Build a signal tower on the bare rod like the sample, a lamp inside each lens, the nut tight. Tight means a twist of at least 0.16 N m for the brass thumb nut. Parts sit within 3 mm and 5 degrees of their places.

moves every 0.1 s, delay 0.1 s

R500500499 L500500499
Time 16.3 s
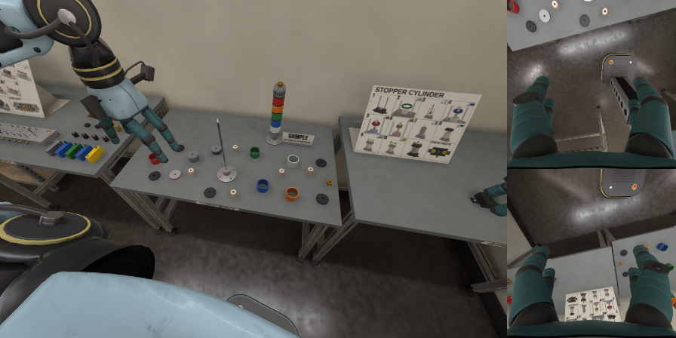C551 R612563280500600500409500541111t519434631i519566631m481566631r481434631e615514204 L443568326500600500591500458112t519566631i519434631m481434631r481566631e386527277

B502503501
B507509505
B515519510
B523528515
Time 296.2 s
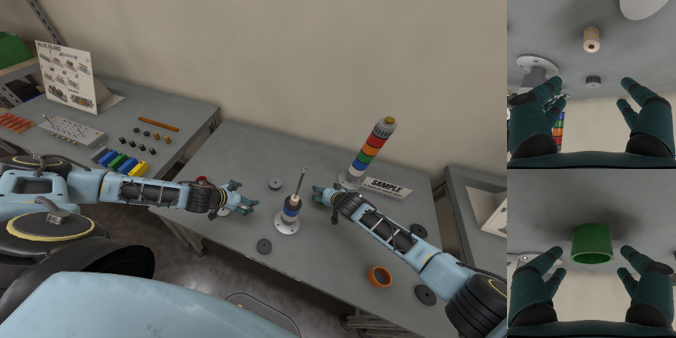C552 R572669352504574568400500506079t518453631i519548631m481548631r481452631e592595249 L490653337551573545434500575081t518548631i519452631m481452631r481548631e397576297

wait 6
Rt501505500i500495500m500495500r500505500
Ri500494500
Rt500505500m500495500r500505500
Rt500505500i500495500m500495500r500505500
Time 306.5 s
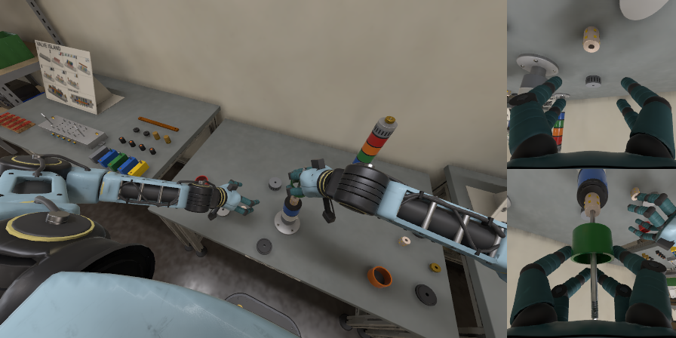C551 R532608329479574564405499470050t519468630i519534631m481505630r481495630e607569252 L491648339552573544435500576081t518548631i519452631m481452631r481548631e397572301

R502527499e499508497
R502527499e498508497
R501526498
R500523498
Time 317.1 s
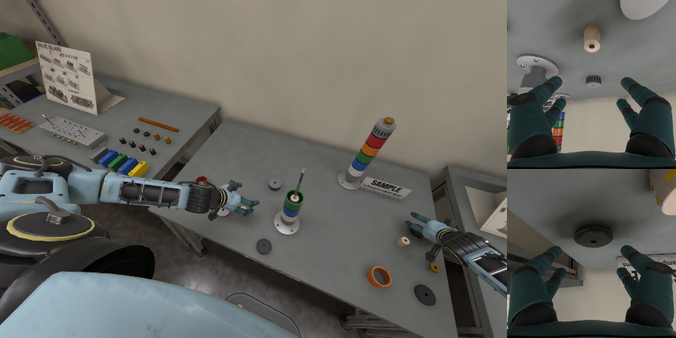C552 R655670318536572559415500552080t519451631i519548631m481548631r481452631e614585227 L490653337551573545434500575081t518548631i519452631m481452631r481548631e396576297

hold
hold
hold
hold
hold
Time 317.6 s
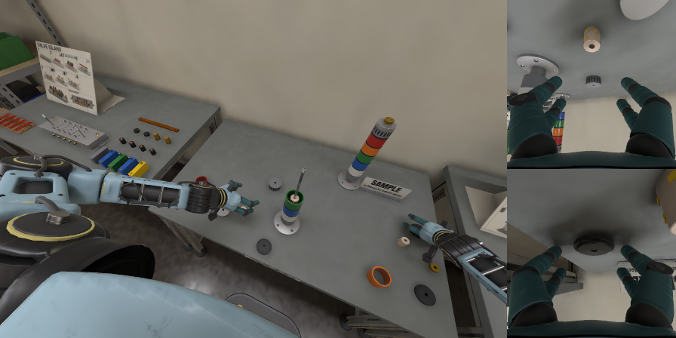C551 R655669319537572558415500553080t519451631i519548631m481548631r481452631e612582230 L491649339552573544435500576081t518548631i519452631m481452631r481548631e397572301

R498499500
hold
R498499500
hold
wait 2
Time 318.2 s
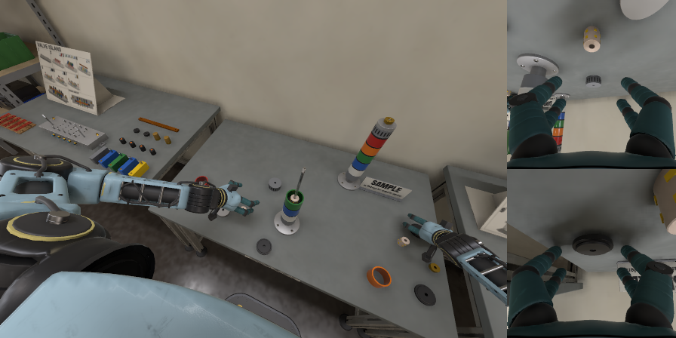C551 R655668319537572558415500553080t519451631i519548631m481548631r481452631e612582230 L491649339552573544435500576081t518548631i519452631m481452631r481548631e397572301

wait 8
R499499500
R499500500
hold
R499500500
R499500500
R499500499
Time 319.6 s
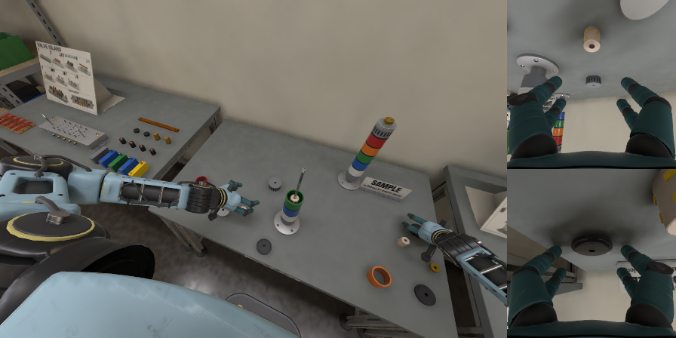C552 R654673319536572559415500552080t519451631i519548631m481548631r481452631e612587229 L490653337551573545434500575081t518548631i519452631m481452631r481548631e396576297

R499500499
hold
R499500499
R499501499
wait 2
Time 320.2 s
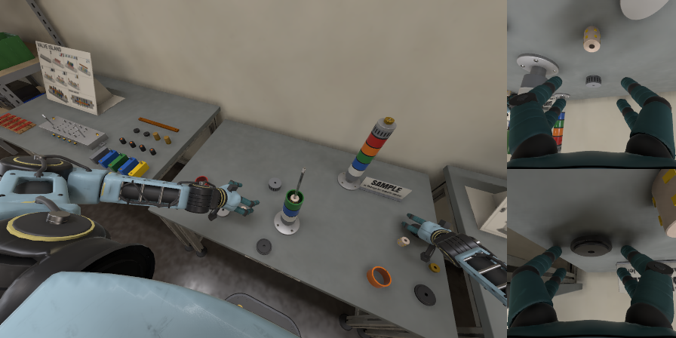C551 R655669320537572558415500553080t519451631i519548631m481548631r481452631e612583231 L491649339552573544435500576081t518548631i519452631m481452631r481548631e397572301

R500500499
hold
R500501499
hold
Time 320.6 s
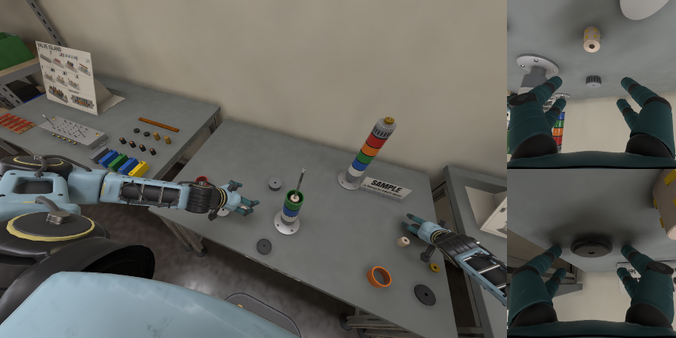C551 R655670320537572558415500553081t519452631i519549631m481548631r481452631e612583231 L491649339552573544435500576081t518548631i519452631m481452631r481548631e397572301

R499499499
Ri500499500
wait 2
Ri500499500
hold
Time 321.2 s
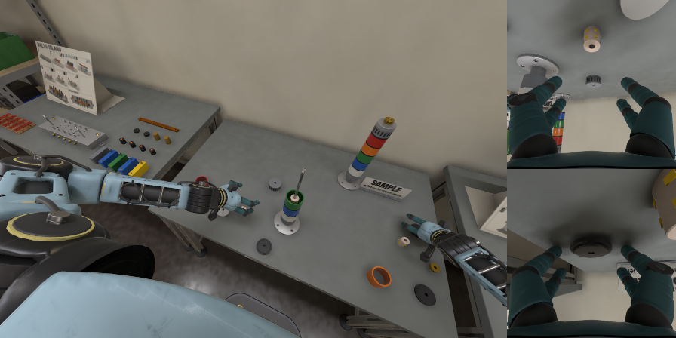C552 R654674318536572559415500552080t519452631i519548631m481548631r481452631e612587229 L490653337551573545434500575081t518548631i519452631m481452631r481548631e396576297

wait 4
Ri500500501
Rt500503500i500497500m500498500r500502500
Rt500506500i500495500m500496500r500504500
Rm500496500r500505500
Rt500506500i500495500m500496500r500505500
Rt500506500i500495500m500495500r500505500
Rt500505500i500495500r500505500
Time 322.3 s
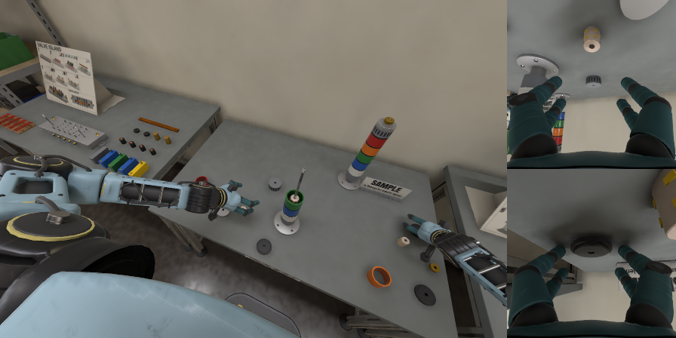C551 R655669320537572558415500553068t519459631i519544631m481543631r481457631e612583231 L491649339552573544435500576081t518548631i519452631m481452631r481548631e397572301

Rt500505500i500495500m500495500r500505500
R500500499t500505500i500495500m500495500r500505500
Rt500505500i500495500m500495500r500505500
Rt500505500i500495500m500495500r500505500
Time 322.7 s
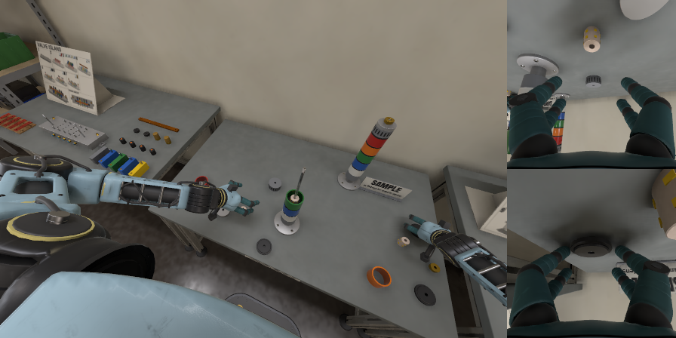C551 R655669320537572558415500553059t519464631i519540631m481539631r481462631e612583231 L491649339552573544435500576081t518548631i519452631m481452631r481548631e397572301

Rt500505500i500495500m500495500r500505500
Rt500505500i500495500m500495500r500505500
Rt500505500i500495500m500495500r500505500
Rt500499500i500499500m500495500r500505500
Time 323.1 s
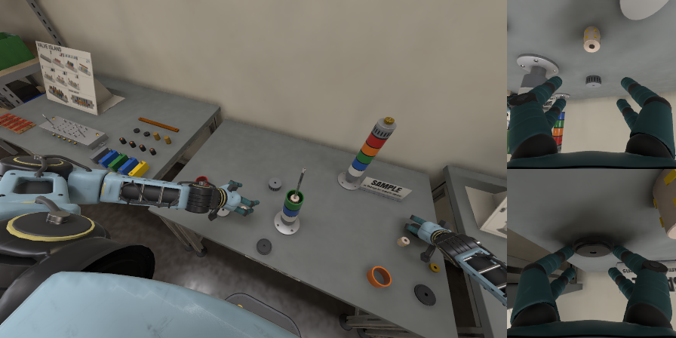C551 R655669320537572558415500553051t518469631i519537631m481533631r481468631e612583231 L491649340552573544435500576081t518548631i519452631m481452631r481548631e397572301

Rt500499500m500495500r500505500
Rm500494500r500505500
Rm500494500r500506500
Rm500494500r500506500
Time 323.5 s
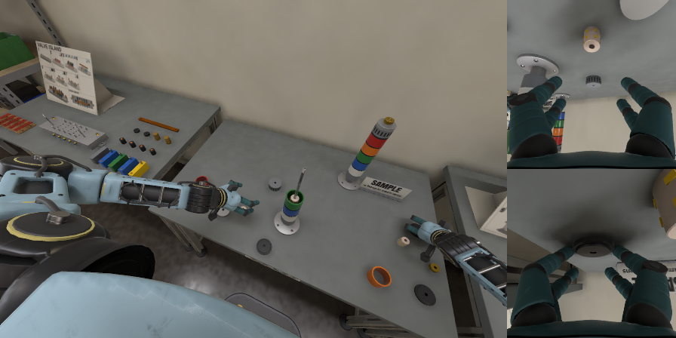C551 R655669320537572558415500553051t518469631i519537631m481527631r481474631e612583231 L491649340552573544435500576081t518548631i519452631m481452631r481548631e397572301

Rm500494500r500506500
Rm500494500r500506500
Rm500494500r500506500
Rm500494500r500506500
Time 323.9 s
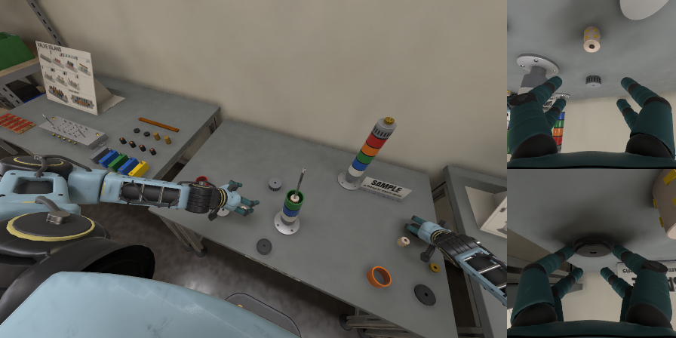C551 R655669320537572558415500553051t518469631i519537631m481520631r481481631e612583231 L491649340552573544435500576081t518548631i519452631m481452631r481548631e397572301

Rm500494500r500506500
Rm500494500r500506500
Rm500494500r500506500
Rm500494500r500506500
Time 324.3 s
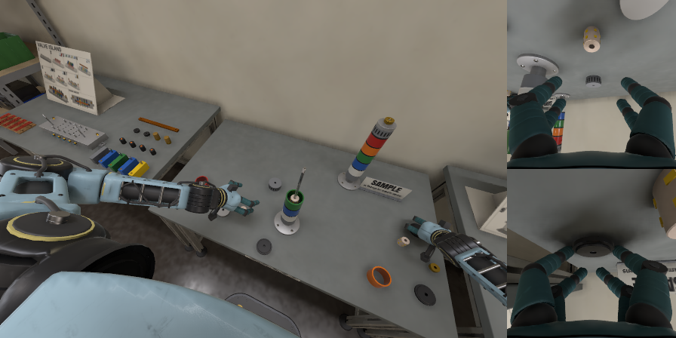C551 R655669320537572558415500553051t518469631i519537631m481513631r481487631e612583231 L491649340552573544435500576081t518548631i519452631m481452631r481548631e397572301

Rm500494500r500506500
Rm500494500r500506500
Rt500502500i500496500m500497498r500503498
Rt500504499i500493499m500495497r500504497
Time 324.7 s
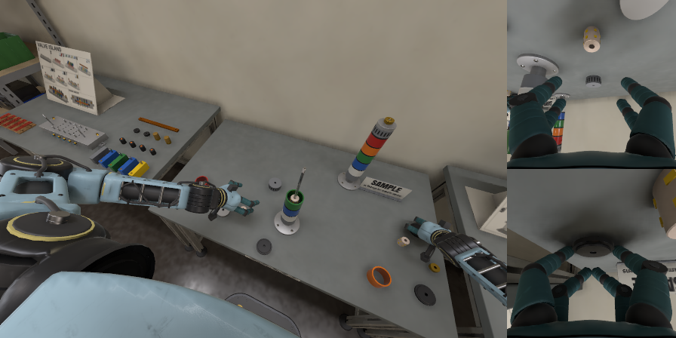C551 R655669320537572558415500553051t518469631i519536631m481507632r481493632e612583231 L491649340552573544435500576081t518548631i519452631m481452631r481548631e397572301

Rm500496497r500504497
Rt500505500i500493500m500495498r500505498
Rt500504500
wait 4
R500498499
R500495499
R499490498
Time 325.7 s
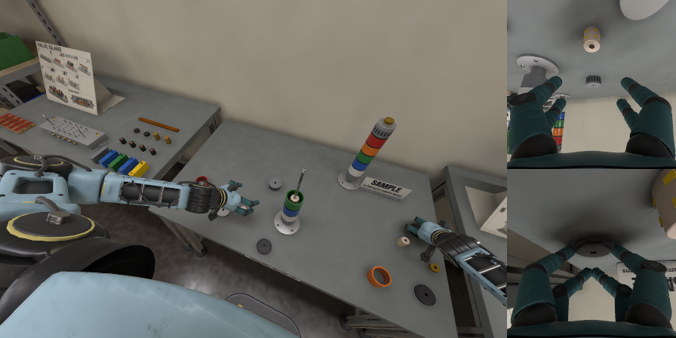C551 R655669319537572558415500553049t518470631i519536631m481506631r481494631e612582231 L492649340552573544435500576081t518548631i519452631m481452631r481548631e397572301

R497485497m500496498r500504498
R493481495501499500500
R490479493501498500500i500494499
R486479492500497500500
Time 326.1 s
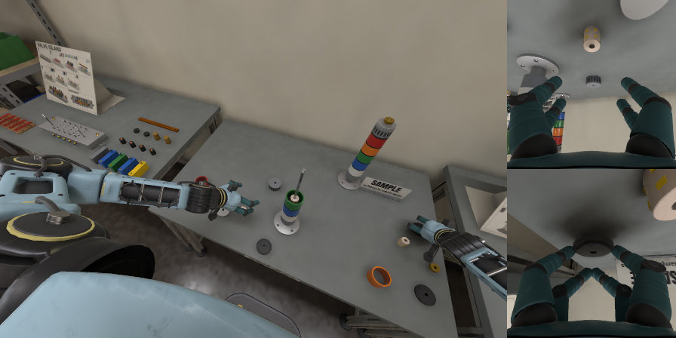C552 R653668317536572559414500552049t518470631i519536631m481506630r481494630e615584224 L490653337551573545434500575081t518548631i519452631m481452631r481548631e396576297

R483482491500497500500
R480487489500497500500
R478493487500497500500
R476497486501496500500
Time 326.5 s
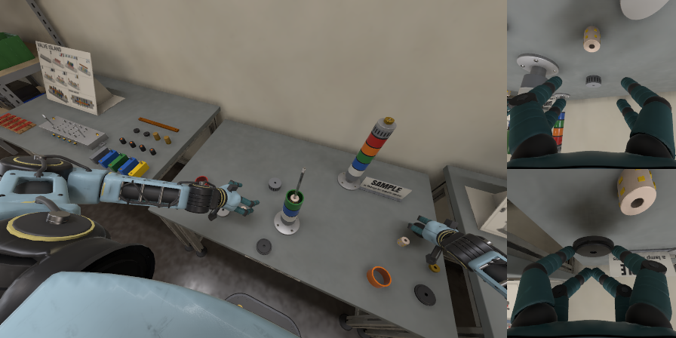C551 R647659315535572560413501550049t518470631i519536631m481506630r481494630e617577219 L491649339552573544435500576081t518548631i519452631m481452631r481548631e397572301

R476499485i500493499r500505498
R476499486500497500500
R476499486500497500500
R479502488
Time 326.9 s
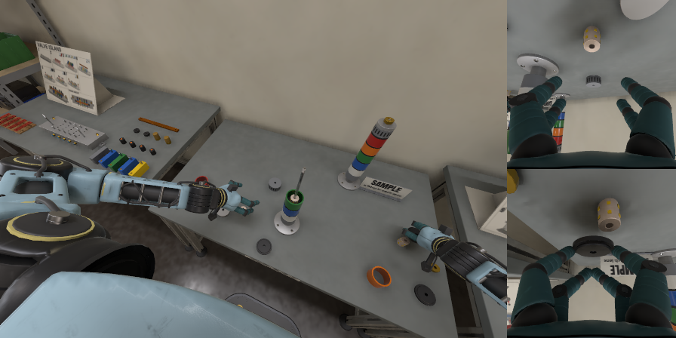C551 R640659311533572561412501547049t518470631i519535631m481507630r481494630e618576213 L491649340552573544435500576081t518548631i519452631m481452631r481548631e397572301

R483504490
R489506494i500494500r500504499
R494506497
hold
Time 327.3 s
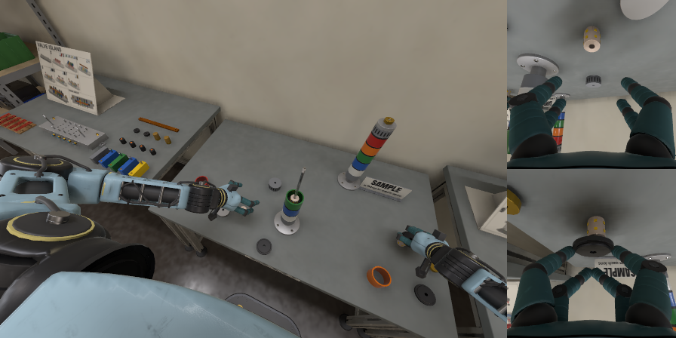C551 R635660308532572562411500546049t518470631i519536631m481507630r481494631e618577212 L491649340552573544435500576081t518548631i519452631m481452631r481548631e397572301

hold
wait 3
R499500499t500503499i500494499r500503498
R499501500i500495499m500497499
R500502500
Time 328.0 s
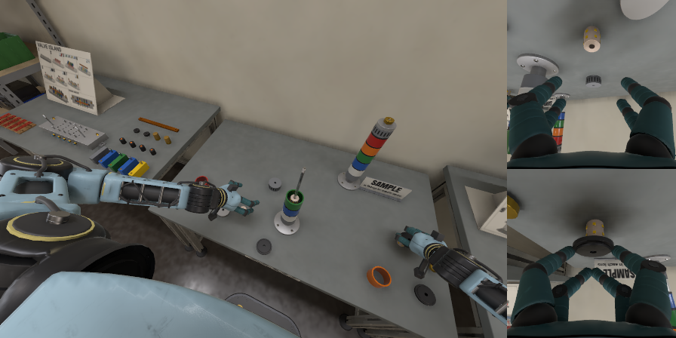C551 R635661308532572562411500546049t518470631i519535631m481507630r481494631e618577212 L491649340552573544435500576081t518548631i519452631m481452631r481548631e397572301

R500502500t500503500r500503499
R500502499
R500502499i500496500
R500502499m500498499
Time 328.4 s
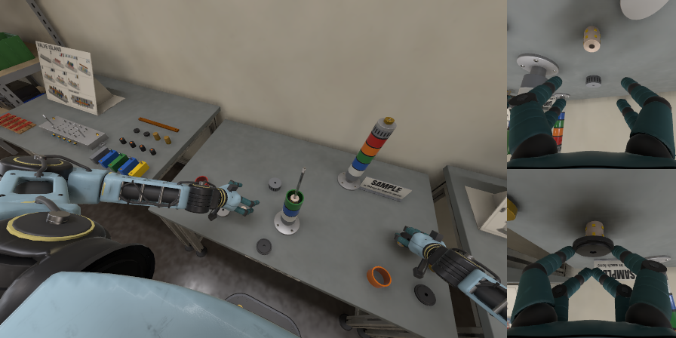C551 R635662308532572562411500546049t518470631i519536631m481507631r481493631e617578212 L491649340552573544435500576081t518548631i519452631m481452631r481548631e397572301

R500503499
R499503499t500502500
R499503499r500502499
hold
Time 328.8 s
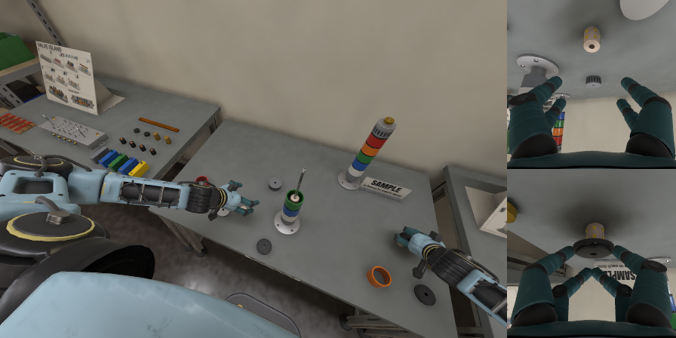C551 R635663308532572562411500546050t518470631i519536631m481507631r481494631e617578212 L491649340552573544435500576081t518548631i519452631m481452631r481548631e397572301

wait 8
Rt500506499i500490499m500493497r500507497
Rt500510497i500485497m500488494r500512494
R500498499t500507499i500490499m500492497r500508497
R500497499
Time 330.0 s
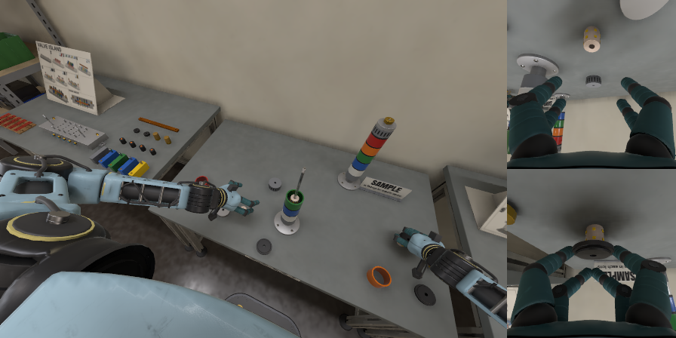C551 R635663308532572562411500546048t518470631i519535631m481506630r481494630e617578212 L491649340552573544435500576081t518548631i519452631m481452631r481548631e397572301

R500496499
R500496500
hold
R500498499
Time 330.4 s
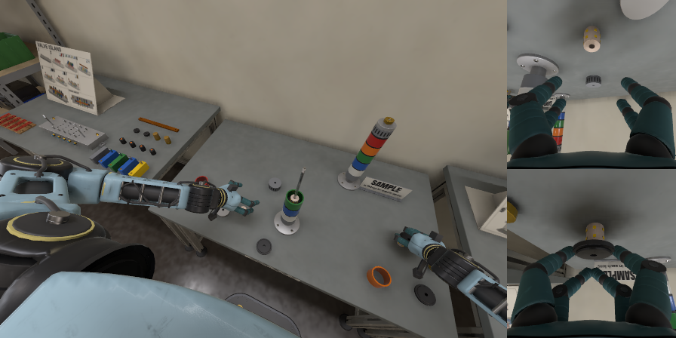C551 R635662308532572562411500546049t518470631i519535631m481506631r481494631e617578212 L491649340552573544435500576081t518548631i519452631m481452631r481548631e397572301

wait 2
R499499499
hold
R499497499
R499493499
R498487500
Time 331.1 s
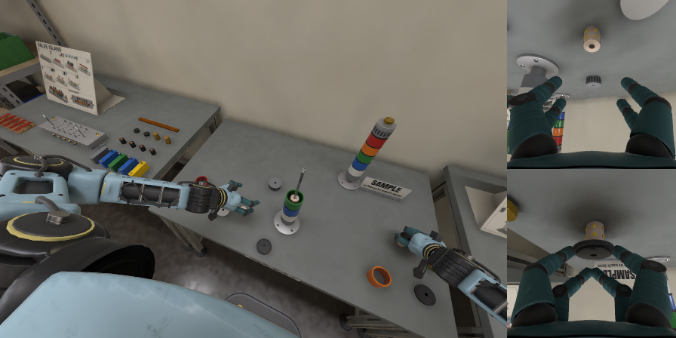C551 R635662308532572562411500546049t518470631i519535631m481506631r481494631e618577212 L491649340552573544435500576081t518548631i519452631m481452631r481548631e397572301

R494481501
R488474502500499500500
R479469503500498500500
R472466504500495500500i499488498m500492496r500508496
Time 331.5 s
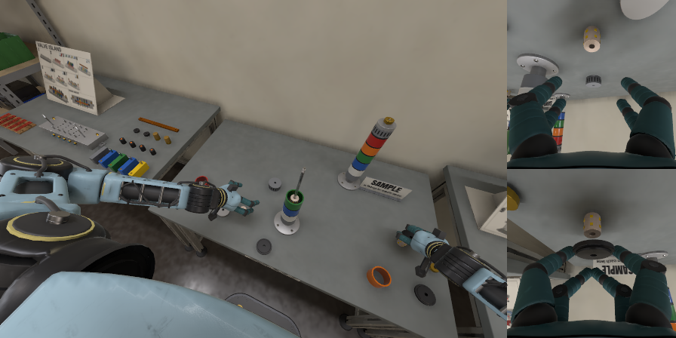C551 R634657309532572562411500546049t518470631i519535631m481506631r481494631e619575210 L491649340552573544435500576081t518548631i519452631m481452631r481548631e397572301

R467466505500493500500t500508498i499486498m500490495r500510495
R466467505500491500500t500509498i499484497m500488494r500512494
R466468505500490500500t500511498i499482497m500486493r500514493
R466467505500489500500i499480496m500484492r500515492
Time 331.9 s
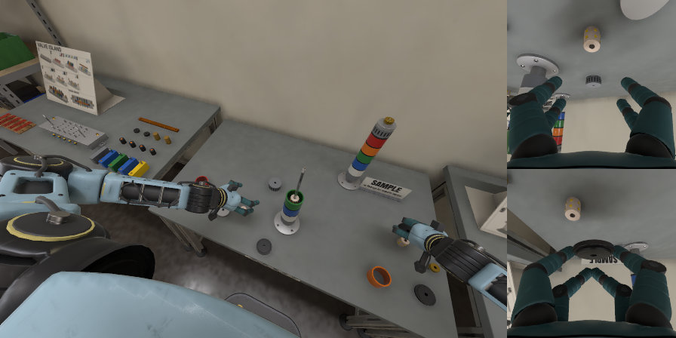C551 R624646310528572563408501540048t518471631i519535631m481506630r481494630e620571208 L491649340552573544435500576081t518548631i519452631m481452631r481548631e397572301

R466466506500489500500t500513497i499478495m500483491r500517491
R466465506500489500500i499478495
R467465507500489500500
R467466506500489501500
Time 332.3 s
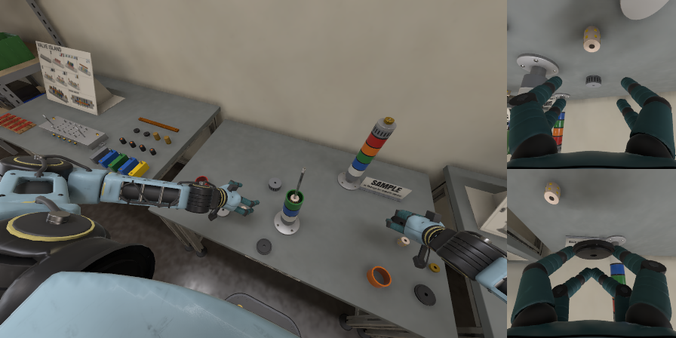C551 R611633313519572566404501527047t518471631i519535631m481506630r481495630e621567207 L491649340552573544435500576081t518548631i519452631m481452631r481548631e397572301

R466466505500489501500
R465466505500489500500
R466465506500489500500e502491507
R466465507500488500500e502491510
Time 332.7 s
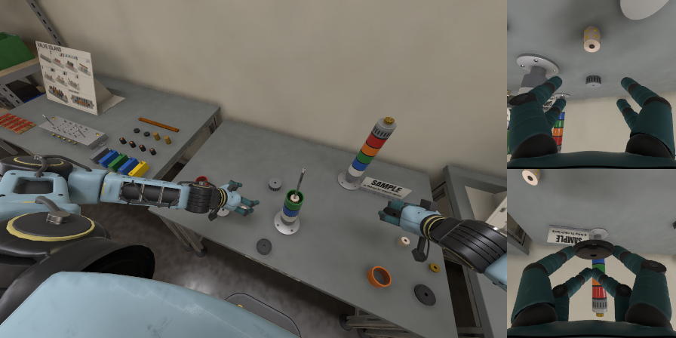C551 R600622315511572568401501515047t518471631i519535631m481506630r481495630e622564208 L491649340552573544435500576081t518548631i519452631m481452631r481548631e397572301

R467466507500488500500
R467467506500489500500t500509498i499484497m500489494r500512494
R466467505501489500500t500507498i499487498m500490495r500510495
R466467505501489501500t500505499i499490499m500493497r500507497
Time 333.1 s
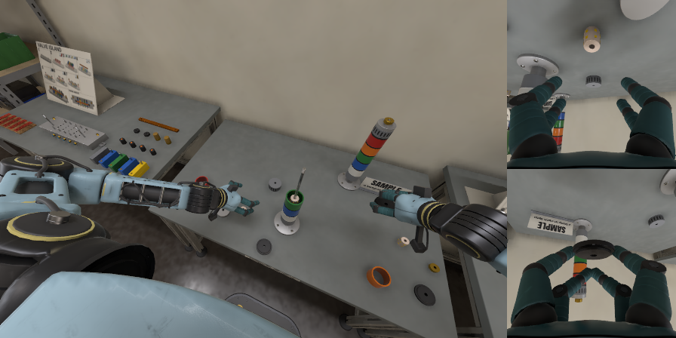C551 R589611317502573569400501502048t518471631i519535631m481506630r481495630e622562212 L491650340552573544435500576081t518548631i519452631m481452631r481548631e397572301

R466467505500489501500i499490499
R465466506500489501500i499490499
R465466506500489500500i499490498
R464466507500489500500
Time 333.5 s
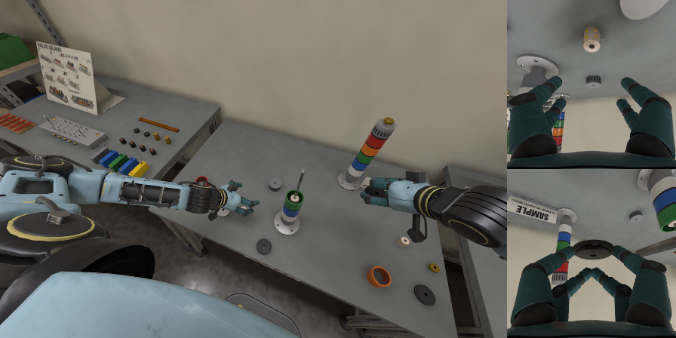C551 R577600319493572569401500490048t518470631i519535631m481506631r481494631e622561218 L491650340552573544435500576081t518548631i519452631m481452631r481548631e397572301

R464467507500489500500
R464468507500489500500
R465468507500489500500
R465471507500491500500e494491529
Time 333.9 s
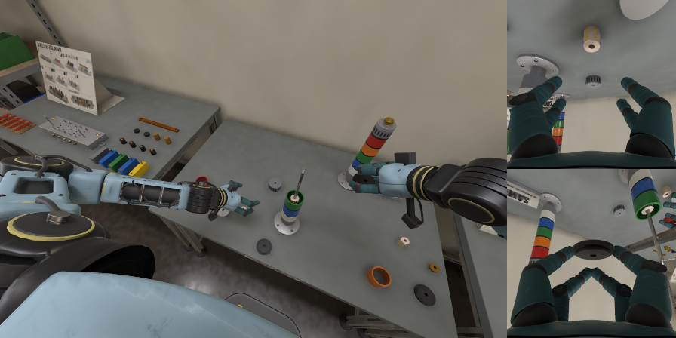C551 R567591321486573567402501479048t518470631i519535631m481506631r481494631e621560225 L491650340552573544435500576081t518548631i519452631m481452631r481548631e397572301

R462477507500493500500i499490499e491492533
R458484507e488494536
R455491508
R453495508
